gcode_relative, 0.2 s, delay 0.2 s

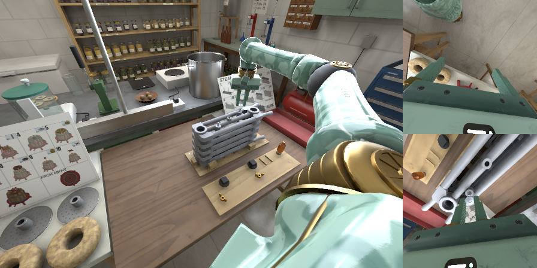R 442 -633 232, 0 0 -100, 76 65 1, 19. L 298 399 289, -1 -1 -100, -1 100 -1, 110. Base. Head -46 40. Camera 137 -61 579, 53 -55 -65, -72 -69 0

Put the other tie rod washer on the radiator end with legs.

T1 G91 G1 X-1.6 Y1.6 Z-3.9 A0.0 B0.0 C0.0 S0.4
